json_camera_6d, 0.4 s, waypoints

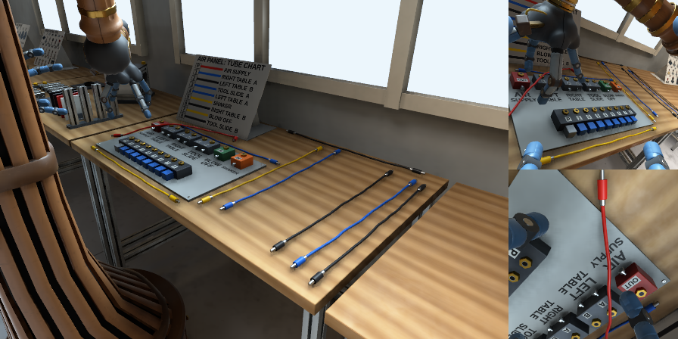R -468 -223 1350, 0 90 44, 72 -31 62, 112, tips 0 -72 179, 146 0 157, 0 59 179, -141 0 162. L -663 -279 1169, 98 -10 16, 4 -71 -70, 195, tips 0 110 179, 110 0 179, 0 -109 179, -109 0 179. Camera 505, 0 -90 -44
{"right": {"position": [-0.468, -0.223, 1.350], "rotation": [-0.692, -0.312, 0.651, 0.722, -0.305, 0.622], "gripper": 0.112, "thumb": [0.000, -0.072, 0.179], "index": [0.146, 0.000, 0.157], "middle": [0.000, 0.059, 0.179], "ring": [-0.141, 0.000, 0.162]}, "left": {"position": [-0.663, -0.279, 1.169], "rotation": [-0.189, -0.697, 0.691, 0.044, -0.709, -0.703], "gripper": 0.195, "thumb": [0.000, 0.110, 0.179], "index": [0.110, 0.000, 0.179], "middle": [0.000, -0.109, 0.179], "ring": [-0.109, 0.000, 0.179]}}

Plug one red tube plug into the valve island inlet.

{"right": {"position": [-0.485, -0.213, 1.360], "rotation": [-0.835, -0.236, 0.497, 0.550, -0.372, 0.748], "gripper": 0.078, "thumb": [0.000, -0.054, 0.179], "index": [0.146, 0.000, 0.158], "middle": [0.000, 0.040, 0.171], "ring": [-0.146, 0.000, 0.157]}, "left": {"position": [-0.663, -0.279, 1.169], "rotation": [-0.189, -0.697, 0.691, 0.044, -0.709, -0.703], "gripper": 0.195, "thumb": [0.000, 0.110, 0.179], "index": [0.110, 0.000, 0.179], "middle": [0.000, -0.110, 0.179], "ring": [-0.110, 0.000, 0.179]}}
